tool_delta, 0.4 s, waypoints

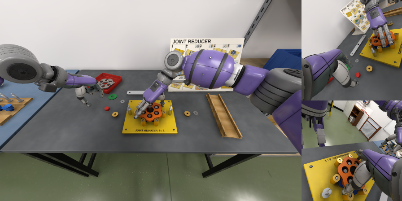R 14 362 304, 1 100 2, -86 2 -52, 96, tips 15 -3 124, 27 143 98, 3 127 121, -10 35 63. L -238 300 306, 0 100 0, -53 0 -85, 28, tips 15 -17 125, 15 -77 126, 6 -43 74, -10 -40 66. Base. Head 0 45. Camera 418, 0 71 71, 100 0 0

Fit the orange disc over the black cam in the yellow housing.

R500500502500500502500t500503501i500501499m500497501r500500501 L501499500500499501499t500500500i500499500m500500500r500500499 B500500500 E501500
